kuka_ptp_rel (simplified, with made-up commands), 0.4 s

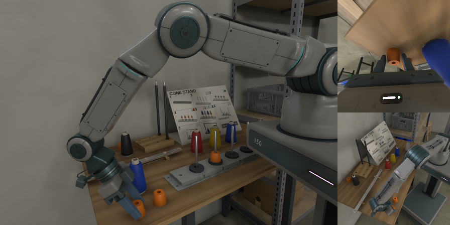R joints -3 69 -17 76 19 69 -8, 549 -47 22, -50 10 -86, -20 -98 0, 44. Torso joints 612. Base. Camera 534 410 392, -18 -96 -23, -98 20 -5

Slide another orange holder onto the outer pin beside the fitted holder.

PTP_REL {A1 -0.08, A2 -0.80, A3 -0.05, A4 0.45, A5 -0.14, A6 0.36, A7 0.01}
GRIP(0.2)
